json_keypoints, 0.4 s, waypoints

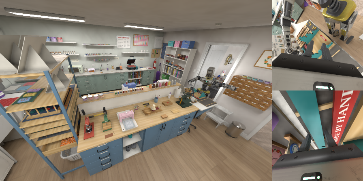R 557 4 28, 7 42 -91, -99 16 0, 47. L 284 224 330, -24 -72 -65, -34 69 -64, 28. Base. Camera 2803 784 1199, -50 -71 -49, -84 55 5
{"right": {"points": [548.6, -46.0, 136.9, 589.6, -1.5, 28.0, 523.6, 9.5, 28.2]}, "left": {"points": [312.5, 311.1, 407.5, 275.5, 240.7, 314.5, 291.8, 207.9, 345.0]}, "base": [0.0, 0.0, 0.000]}

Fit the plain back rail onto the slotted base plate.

{"right": {"points": [548.2, -43.2, 133.2, 589.4, 1.1, 24.3, 523.3, 11.3, 23.9]}, "left": {"points": [312.6, 311.2, 407.4, 275.5, 240.9, 314.4, 291.8, 208.1, 344.9]}}
